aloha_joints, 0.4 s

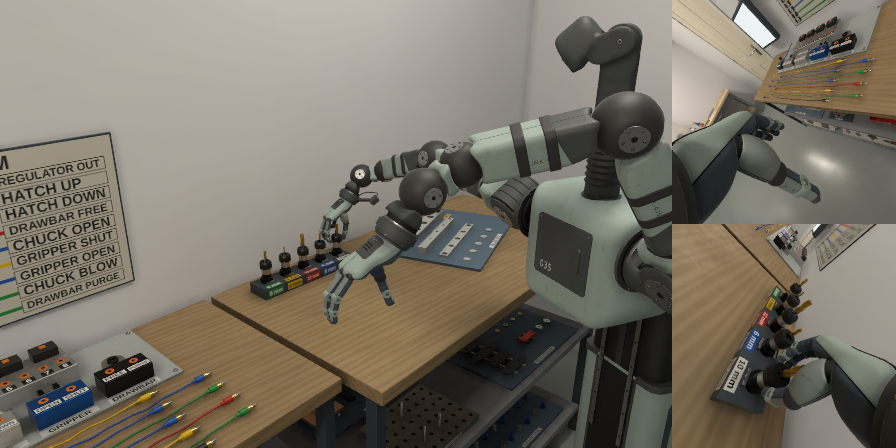R joints 143 72 -45 42 -47 -47 -45, 344 -713 945, 0 0 -100, 99 11 0, 33, tips 12 16 104, 20 61 105, 5 63 105, -8 33 55. L joints 153 1 32 91 32 -25 0, 570 71 1155, 0 0 -100, -100 0 0, 81, tips 13 10 103, 18 -89 104, 3 -89 105, -11 -90 102. Torso joints 743. Base. Camera 848 795 1579, -30 -89 -35, -94 33 -3
[2.672, 0.017, 0.550, 1.588, 0.552, -0.442, -0.006, 1.00, 0.013, 0.010, 0.103, 0.018, -0.089, 0.104, 0.003, -0.089, 0.105, -0.011, -0.090, 0.102, 2.501, 1.261, -0.781, 0.737, -0.818, -0.825, -0.786, 0.42, 0.012, 0.016, 0.104, 0.020, 0.061, 0.105, 0.005, 0.063, 0.105, -0.008, 0.033, 0.055, 0.743, 0.000, 0.000, 0.000]

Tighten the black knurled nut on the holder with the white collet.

[2.673, 0.019, 0.549, 1.587, 0.552, -0.444, -0.008, 1.00, 0.013, 0.010, 0.103, 0.018, -0.089, 0.104, 0.003, -0.089, 0.105, -0.011, -0.090, 0.102, 2.541, 1.163, -0.954, 0.891, -0.840, -0.622, -0.672, 0.04, 0.015, 0.040, 0.097, 0.019, 0.049, 0.102, 0.005, 0.051, 0.101, -0.008, 0.033, 0.053, 0.742, 0.000, 0.000, 0.000]
